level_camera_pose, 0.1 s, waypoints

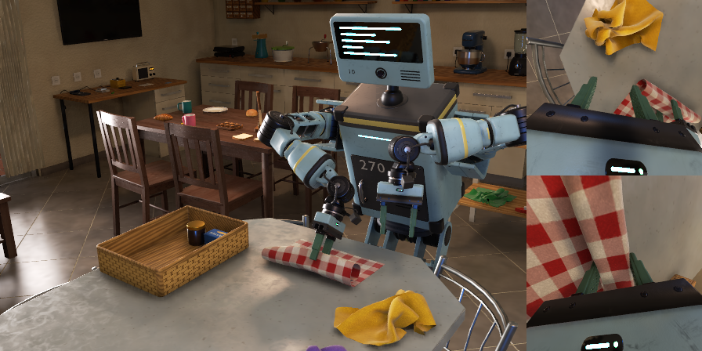R 135 740 1448, -36 82 -45, -49 -58 -65, 49. L 323 603 1319, -9 97 -24, -95 -1 30, 60. Base. Camera 1685, -1 32 95, 100 3 0
R534685612464582455451442435049 L581651580491597476405499530060 B500500500

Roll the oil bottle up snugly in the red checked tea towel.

R534685612451560437464420452039
